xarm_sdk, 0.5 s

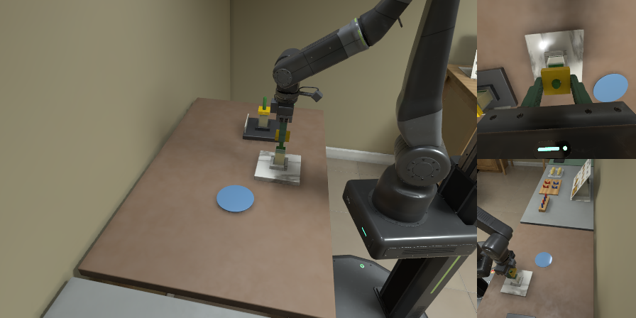R 380 -209 149, 0 0 -100, 25 97 0, 45. Camera 579 595 663, -6 -79 -60, -100 6 1
arm.set_servo_cartesian([379.6, -209.3, 148.9, -180.0, -0.1, 165.3])
arm.set_gripper_position(347)

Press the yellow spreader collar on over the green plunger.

arm.set_servo_cartesian([380.4, -209.9, 136.2, -180.0, -0.1, 165.3])
arm.set_gripper_position(271)
